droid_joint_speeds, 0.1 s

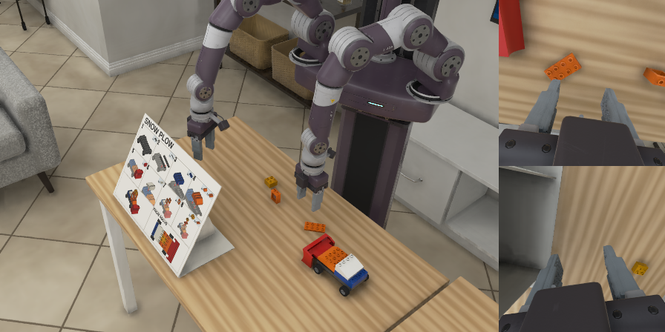R joints 28 31 50 77 2 22 58, 399 -363 175, 1 1 -100, -100 -5 -1, 56. L joints -37 49 40 83 -3 8 18, 341 -21 91, 0 1 -100, -38 -93 -1, 56. Torso joints 825. Base. Camera 1410 420 1159, -66 -40 -63, -53 85 1

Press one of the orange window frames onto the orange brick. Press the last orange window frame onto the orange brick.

[0.63, 0.49, -0.19, -0.44, 0.04, 0.11, -1.62, 0.40, -0.57, 0.26, -0.23, -0.39, 0.01, 0.34, 0.61, 0.40, 0.000, 0.000, 0.000, 0.00]
